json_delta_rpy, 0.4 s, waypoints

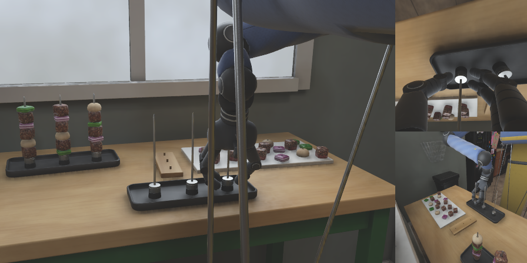R 612 -104 39, 35 -13 -93, 34 94 0, 34, tips 0 -29 177, 15 28 178, -15 27 178. Camera -246 346 414, 89 -38 -26, -39 -92 2

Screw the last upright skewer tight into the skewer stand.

{"arm": {"position": {"x": -1.1, "y": -2.7, "z": 0.2}, "rotation": {"roll": 0.6, "pitch": -0.1, "yaw": 25.9}, "thumb": {"thumb_x": 0.0, "thumb_y": -0.4, "thumb_z": -0.7}, "index": {"index_x": 0.0, "index_y": -0.3, "index_z": 0.1}, "middle": {"middle_x": 0.0, "middle_y": -0.4, "middle_z": 0.1}}}
